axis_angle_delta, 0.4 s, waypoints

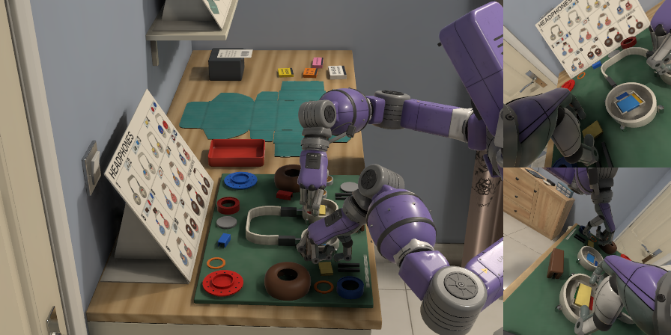R 525 -57 31, 0 1 -100, 11 99 0, 28, tips 16 17 107, 16 77 108, 6 44 73, -10 40 65. L 508 155 32, 0 0 -100, -100 -9 0, 20, tips 16 -23 107, 17 -71 108, 6 -43 74, -10 -40 66. Base. Camera 537 1467 988, 8 -87 -48, -100 -8 -3

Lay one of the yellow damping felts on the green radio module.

right position: 0.2 0.0 0.7; rotation: 0.00 0.00 1.00 1.5; gripper: 2.9; thumb: 0.0 0.0 0.0; index: 0.0 -0.1 0.0; middle: 0.0 0.0 0.1; ring: 0.0 0.0 0.0
left gripper: 1.9; thumb: 0.0 0.0 0.0; index: 0.0 0.0 0.0; middle: 0.0 0.0 -0.1; ring: 0.0 0.0 0.0
base: 0.0 0.0 0.0
